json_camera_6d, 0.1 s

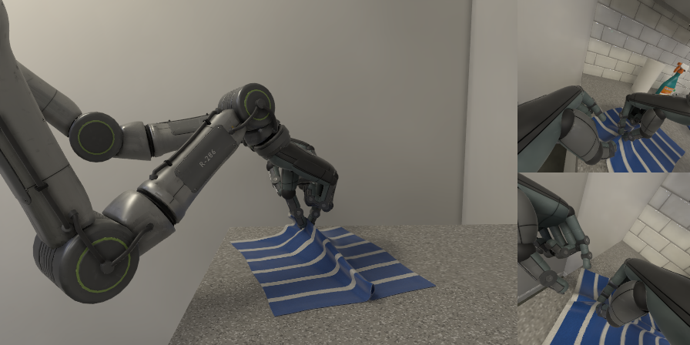R 93 88 827, 2 95 31, 98 -8 16, 0, tips 16 44 147, 20 61 149, 8 53 79, -12 50 68, -26 49 62. L 78 31 894, 3 76 -64, -100 5 1, 27, tips 18 -25 148, 18 -87 149, 7 -52 88, -12 -48 79, -25 -46 71. Camera 309, -5 -98 -20
{"right": {"position": [0.093, 0.088, 0.827], "rotation": [-0.179, -0.303, 0.936, 0.983, -0.079, 0.163], "gripper": 0.000, "thumb": [0.016, 0.044, 0.147], "index": [0.020, 0.061, 0.149], "middle": [0.008, 0.053, 0.079], "ring": [-0.012, 0.050, 0.068], "little": [-0.026, 0.049, 0.062]}, "left": {"position": [0.078, 0.031, 0.894], "rotation": [-0.041, -0.643, -0.765, -0.999, 0.047, 0.014], "gripper": 0.027, "thumb": [0.018, -0.025, 0.148], "index": [0.018, -0.087, 0.149], "middle": [0.007, -0.052, 0.088], "ring": [-0.012, -0.048, 0.079], "little": [-0.025, -0.046, 0.071]}}

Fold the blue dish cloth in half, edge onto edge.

{"right": {"position": [0.091, 0.090, 0.828], "rotation": [-0.201, -0.302, 0.932, 0.979, -0.081, 0.185], "gripper": 0.031, "thumb": [0.018, 0.021, 0.148], "index": [0.018, 0.091, 0.149], "middle": [0.007, 0.053, 0.087], "ring": [-0.012, 0.049, 0.075], "little": [-0.025, 0.046, 0.070]}, "left": {"position": [0.078, 0.031, 0.894], "rotation": [-0.041, -0.643, -0.765, -0.999, 0.047, 0.015], "gripper": 0.027, "thumb": [0.018, -0.025, 0.148], "index": [0.018, -0.087, 0.149], "middle": [0.007, -0.052, 0.088], "ring": [-0.012, -0.048, 0.079], "little": [-0.025, -0.046, 0.071]}}
